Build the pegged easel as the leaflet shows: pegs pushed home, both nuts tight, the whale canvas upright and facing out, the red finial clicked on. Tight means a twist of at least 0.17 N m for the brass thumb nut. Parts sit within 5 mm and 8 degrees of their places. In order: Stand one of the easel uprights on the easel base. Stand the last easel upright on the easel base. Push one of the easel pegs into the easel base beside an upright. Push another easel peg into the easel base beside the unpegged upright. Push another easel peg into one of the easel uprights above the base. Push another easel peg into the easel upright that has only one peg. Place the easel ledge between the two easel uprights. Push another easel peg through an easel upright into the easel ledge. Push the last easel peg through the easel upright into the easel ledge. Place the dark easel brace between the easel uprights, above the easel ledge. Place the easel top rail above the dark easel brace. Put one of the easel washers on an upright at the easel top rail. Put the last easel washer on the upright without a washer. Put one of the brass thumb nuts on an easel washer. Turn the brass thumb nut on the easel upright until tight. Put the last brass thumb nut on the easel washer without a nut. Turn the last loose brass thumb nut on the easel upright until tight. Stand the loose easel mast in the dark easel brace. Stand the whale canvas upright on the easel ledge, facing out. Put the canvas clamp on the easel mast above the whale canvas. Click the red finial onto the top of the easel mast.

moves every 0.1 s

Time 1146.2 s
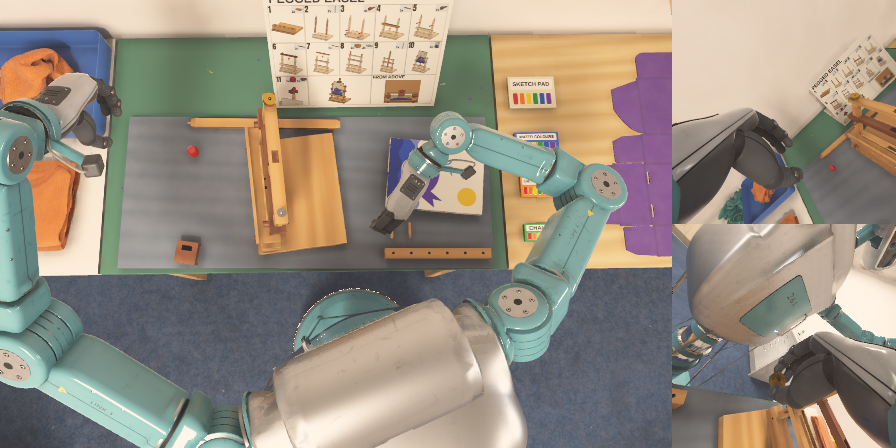C579 R521728296461590479457463418016t515532624i524565625m506562625e615703302 L414660318500600500495500400033t515477625i524430625m507429626e398657241

R459461498504490502500e452497532
R458461498505490500500e447491532
R458461497506490499500e443485529
R457461497508490498500e439479525
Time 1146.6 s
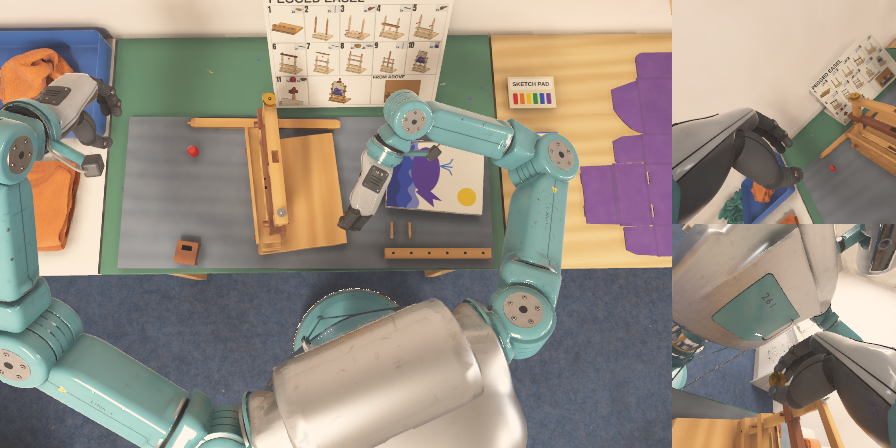C579 R504712296465592481470469410016t515532624i524565625m506562625e593699316 L414660318500600500495500400033t515477625i524430625m507429626e398657241

R456462497509490497500i498491497e436472520
R454465497510490496500e433466514
R451468498511491494500
R453478499512491494500
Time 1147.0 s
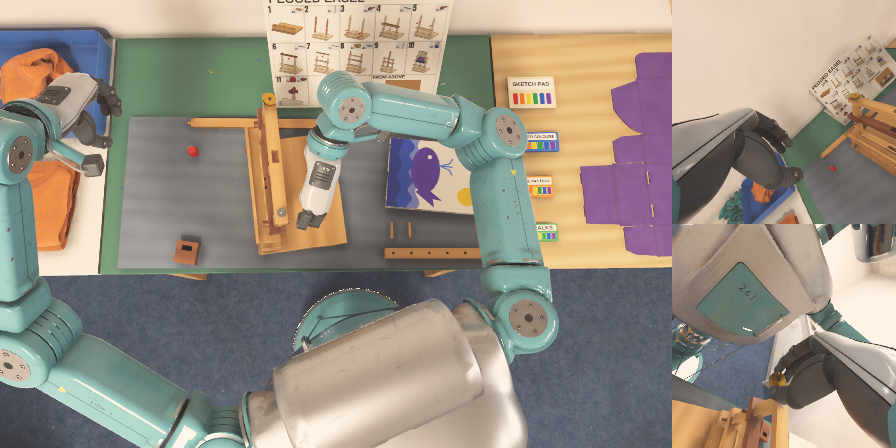C579 R485698295475596490482485403016t515532624i523565625m506562625e565686322 L414660318500600500495500400033t515477625i524430625m507429626e398657241

R460493500511493494500
R473501501508495496500
R488502501
R498501501
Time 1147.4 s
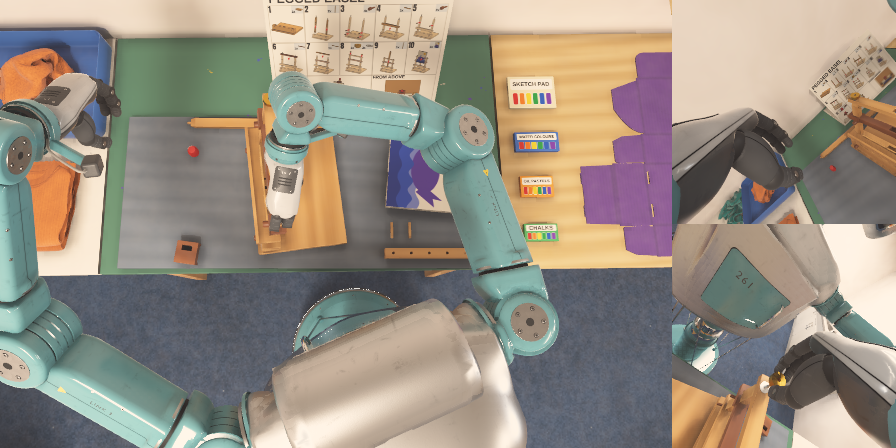C579 R475698295480598497488495401016t515532624i523565625m506562625e549679319 L414660318500600500495500400033t515477625i524430625m507429626e398657241

hold
hold
R499504501501500501500
R499507501
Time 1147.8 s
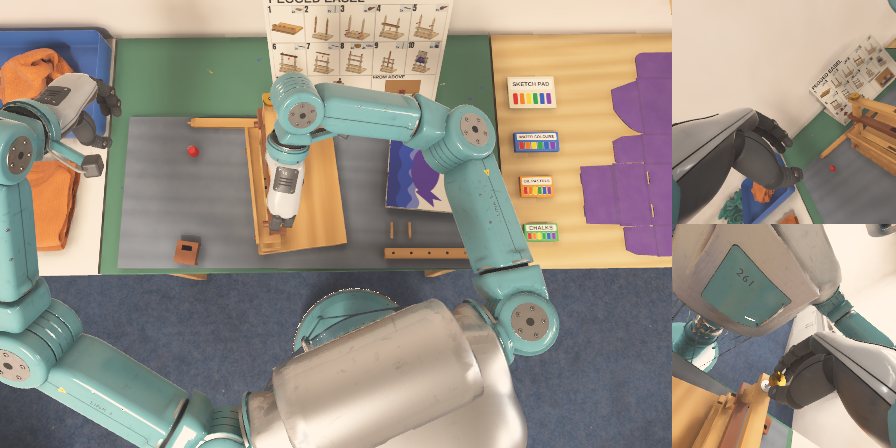C579 R475699296479598498488496401016t515532624i523565625m506562625e549679320 L414660318500600500495500400033t515477625i524430625m507429626e398657241

R499506501500500501500
hold
R499504500
R499506500t500515495m500495498
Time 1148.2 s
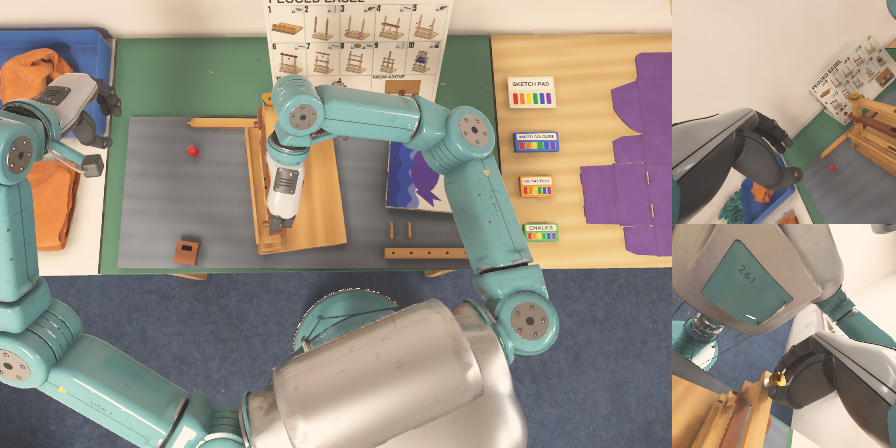C579 R475701296478598498488495401016t515532624i523565625m506562625e549681320 L414660318500600500495500400033t515477625i524430625m507429626e398657241

R499508500
R498508499
hold
hold
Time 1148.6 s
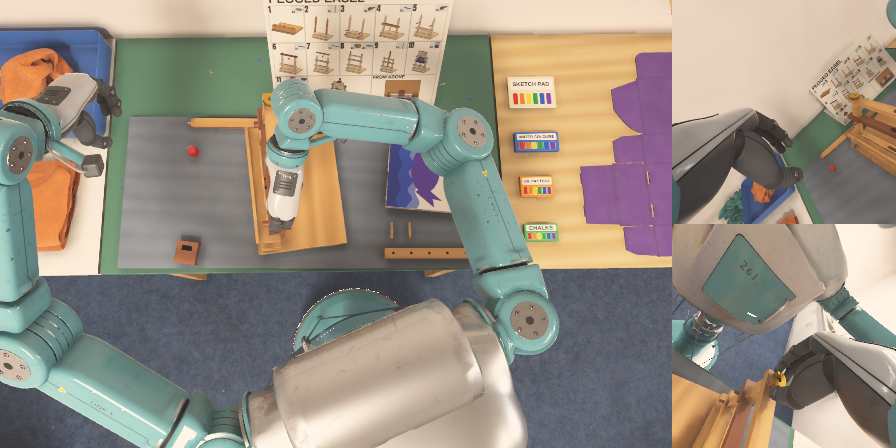C579 R474703296478598498488495401016t514532624i523564625m506562625e549682320 L414660318500600500495500400033t515477625i524430625m507429626e398657241

hold
R500501500499503500500t502520493i499489497m500491497
R499501500498508499500t503522492i499488496m500491496e508499502
R500501500495524499500m500490496
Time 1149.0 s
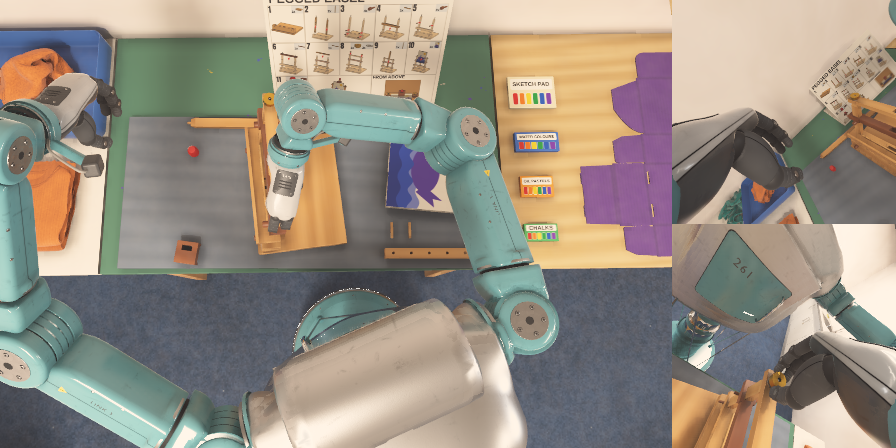C579 R474703296479598498479493402015t513532624i524564625m506562625e551682320 L414660318500600500495500400033t515477625i524430625m507429626e398657241

R500501500492540499500i498488496
R501501500489550499500
R501501500488553499500e545495504
R501501500488552499500
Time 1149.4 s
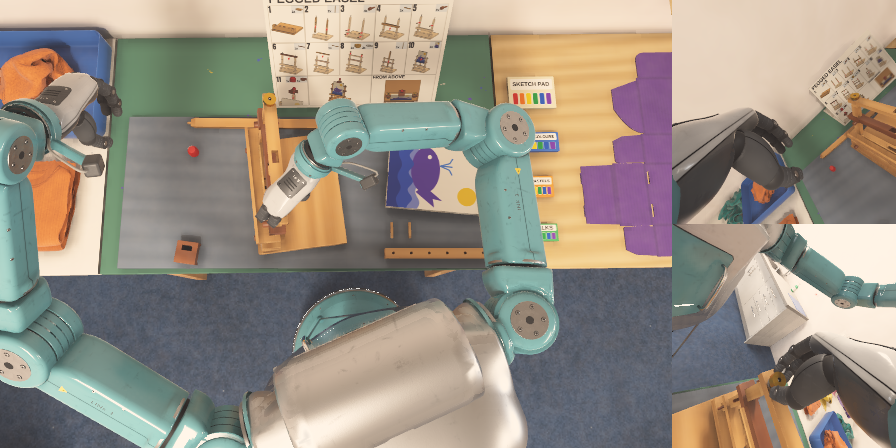C579 R475703296480598498421483441015t513532624i524564625m506561625e567683322 L414660318500600500495500400033t515477625i524430625m507429626e398657241

R500501499489549499500
R500501499490546499500
R500501499490545499500t505522492e505489499
R500501499490546499500
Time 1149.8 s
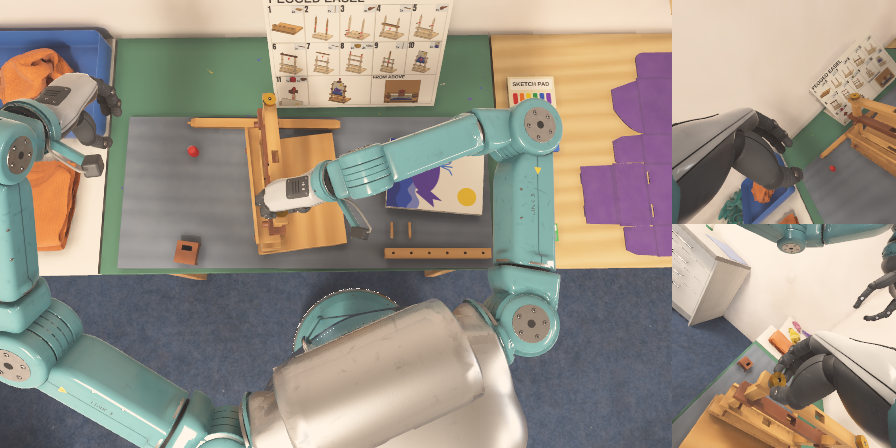C579 R475703295480598498402480506015t513532624i524564625m506561625e575676322 L414660318500600500495500400033t515477625i524430625m507429626e398657241

R500501499490549499500
R499501499489551499500
R499501499489554499500
R499501499489553498500t504517494i498491497m500493497
